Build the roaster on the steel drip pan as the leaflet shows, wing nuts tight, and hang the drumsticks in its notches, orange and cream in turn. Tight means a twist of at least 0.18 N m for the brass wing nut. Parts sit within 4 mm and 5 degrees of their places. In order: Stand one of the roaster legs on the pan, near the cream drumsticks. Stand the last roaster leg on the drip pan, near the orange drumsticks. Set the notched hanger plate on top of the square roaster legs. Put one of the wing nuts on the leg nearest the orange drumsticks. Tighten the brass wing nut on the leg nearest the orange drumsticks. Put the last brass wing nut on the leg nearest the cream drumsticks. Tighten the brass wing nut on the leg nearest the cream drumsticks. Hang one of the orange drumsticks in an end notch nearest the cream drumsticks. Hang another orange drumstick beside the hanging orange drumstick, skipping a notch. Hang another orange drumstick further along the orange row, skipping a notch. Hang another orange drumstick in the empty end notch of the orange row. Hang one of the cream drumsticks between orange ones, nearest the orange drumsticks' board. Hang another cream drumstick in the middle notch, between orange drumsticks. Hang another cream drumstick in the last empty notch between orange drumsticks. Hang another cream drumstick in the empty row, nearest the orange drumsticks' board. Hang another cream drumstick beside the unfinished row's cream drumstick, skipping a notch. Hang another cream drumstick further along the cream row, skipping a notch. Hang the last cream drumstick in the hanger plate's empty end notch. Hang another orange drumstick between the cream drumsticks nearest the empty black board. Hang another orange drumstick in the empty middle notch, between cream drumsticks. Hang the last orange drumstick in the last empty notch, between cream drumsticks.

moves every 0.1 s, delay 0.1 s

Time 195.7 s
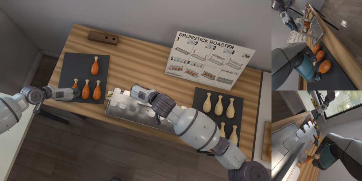C574 R510757328515584553404500528009t521535653i524573655m509555581e615720225 L407784334503587550400499508031t521477653i522406655m509446593e320684231

R497501487495500503500 L499525500
R496501483 L499522500
R495501483 L500514500t500499500i500501500
R496501486 L500506499t500496500i500505500
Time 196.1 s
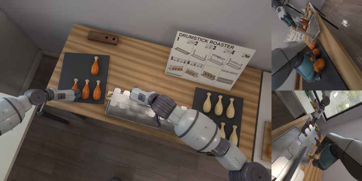C574 R508758323512587548404498528009t521535653i524573655m509555581e616721223 L406794334503587550400500506031t521477653i522406655m509446593e322685235

R496501489t500504499i500496499
R498502494t500501500i500499500 Lt500496500i500505500
Rt500499500i500501500 Lt500496500i500499500
Lt500496500
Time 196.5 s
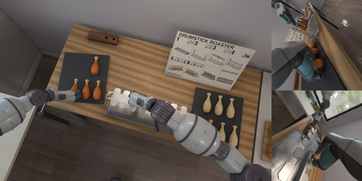C574 R507758318512587548404498528010t521535653i524574655m509555581e617722222 L406795334503586550400500507025t521474653i522411655m509446593e322686235

R500500500t500499500i500501500 Lt500496500
Rt500497500i499507500m500499504 Lt500500499i500501500
R500499500t500495500i499510500m500498505 Lt500497499i501506499m500500499
R500493500t500496500m500497506 Lt500492498i501511498m500501496
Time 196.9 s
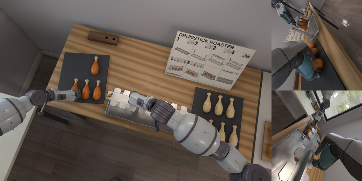C574 R507759318512587548404498528012t521533653i524576655m509555582e617722222 L406795334503587550400500506022t522470653i522409655m509446593e322686236

R499484500t500499500m500498505 L500499501t501490498i502512498
R498476498t500502500m500500503 L500491501t501490498m500500496
R496470496499500500500t500501500i499501500m500501503e500482506 L501482500501500500500t501490498m500500496
R486468499498500501500e493480514 L506472497505501499500m500500496
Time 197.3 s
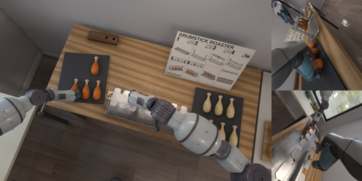C574 R506753318512587548404498528018t521530653i523584655m509552589e617719223 L406794334503587550400500506020t522470653i523413654m509447589e322686235

R476470504496500502500t500499500i499502500m500501502 L511466494509503498500m500500496
R466474510494500503500m499501502 L515470492513505496500
R461474515493500503500t500498500i500502500 L517477492516506495500m500500496
R459475516493500503500m500501502 L519482492517506495500
